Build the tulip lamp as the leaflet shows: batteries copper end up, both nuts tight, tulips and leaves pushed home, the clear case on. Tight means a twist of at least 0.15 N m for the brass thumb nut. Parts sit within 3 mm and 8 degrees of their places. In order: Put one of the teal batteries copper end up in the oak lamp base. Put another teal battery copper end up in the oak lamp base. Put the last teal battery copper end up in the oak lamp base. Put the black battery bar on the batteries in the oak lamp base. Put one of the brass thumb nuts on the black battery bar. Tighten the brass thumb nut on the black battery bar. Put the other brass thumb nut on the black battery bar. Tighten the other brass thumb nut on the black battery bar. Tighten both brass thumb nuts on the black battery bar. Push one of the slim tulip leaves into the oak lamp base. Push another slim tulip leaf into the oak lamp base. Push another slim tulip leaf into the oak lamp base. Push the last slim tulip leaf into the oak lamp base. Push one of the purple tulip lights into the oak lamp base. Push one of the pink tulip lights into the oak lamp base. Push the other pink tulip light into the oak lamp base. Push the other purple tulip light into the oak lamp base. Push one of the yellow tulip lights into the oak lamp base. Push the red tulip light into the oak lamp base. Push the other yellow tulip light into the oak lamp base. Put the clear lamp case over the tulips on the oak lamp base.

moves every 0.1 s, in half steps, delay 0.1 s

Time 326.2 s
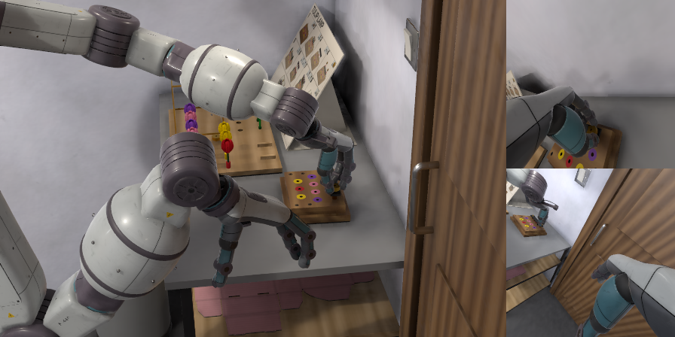C530 R494705528500600501590499543119t521487652i530630654m506630655e399734525 L535749667499600502420500440012t523458652i535424654m509428653e410661689

L500498504496586500500t499482494i497514495m499508497
L502500504496576500500t499484494m500507497e481474530
L504498504498568500500t499484495i497513496
L503498506498558500500
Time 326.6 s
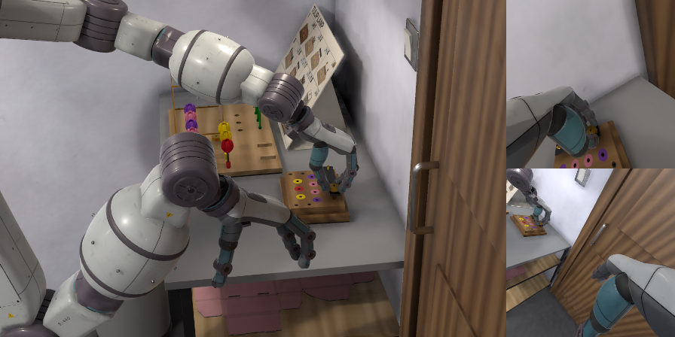C530 R494705528500600501590499543119t521487652i530630654m506630655e399734524 L535749667499600502400499493012t522459652i534425654m509427653e406655696

L503498506498552500500
L503498506498550500500
L503498506498550500500
L503498508498550500500i498512496
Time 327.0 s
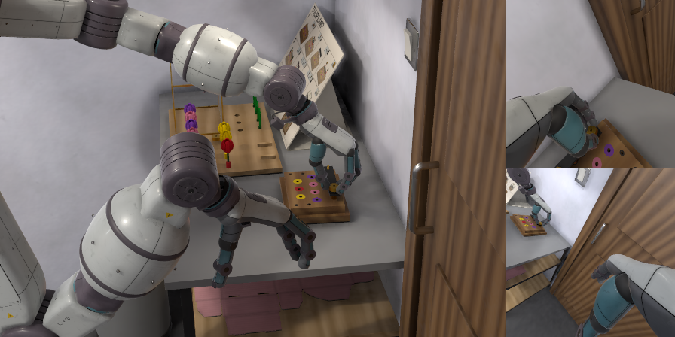C530 R494705528500600501590499543119t521487652i530630654m506630655e399734524 L536749667499600501405499530013t522459653i534425655m509428653e407656695

L505498509500550500500t500484495m499506498
L505498507500552500500
L506498505500556500500t499485495i497511496
L506498505500558500500
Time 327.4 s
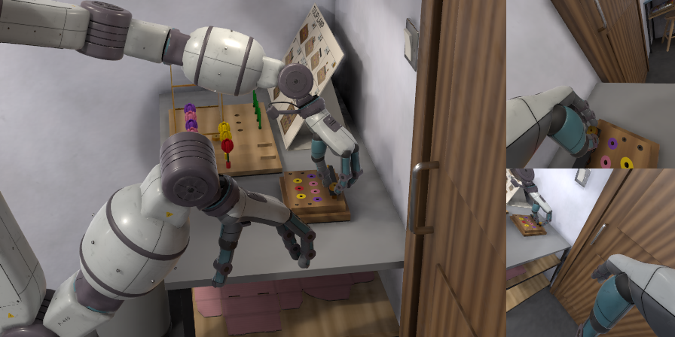C530 R494705528500600500590499543119t521487652i530630654m506630655e399734524 L536749668500600501423499564012t522459653i534425655m508428653e411662688

L506498503500560502500t499486495m500505497
L506498499500550502500
L504498496500528502500t500485495
Lt500481494i498512496m500506498
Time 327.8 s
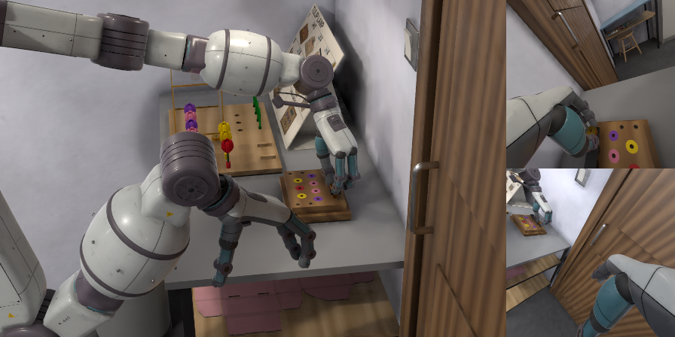C530 R494705528500600500590499543119t521487652i530630654m506630655e399734525 L537749668500600500448500586013t522460653i533426654m508428653e422662674

L500498500502502500500t501478493i498513496m500507497
Lt501477492
Lt501478493
Lt500480493i498512495
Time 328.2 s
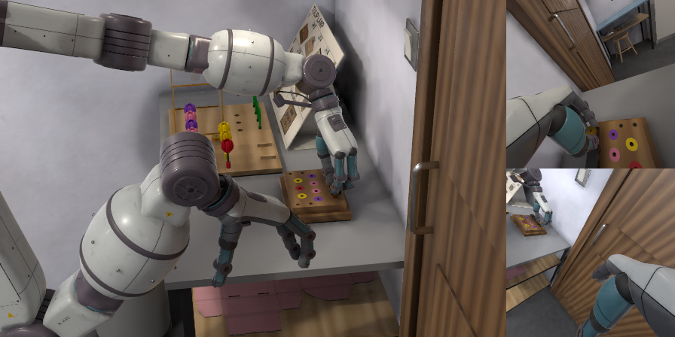C530 R494705528500600500590499543119t521487652i530630654m506630655e399734525 L537749668500600501449499586012t522460652i534426655m508428653e423661673

L502498498500498500500t500487496i499507497m500504498
L500496500500496500500t500498500i500501500m500501500
L500494500500492500500t501500500i500499500m500499500
L500494500500486500500t501500500
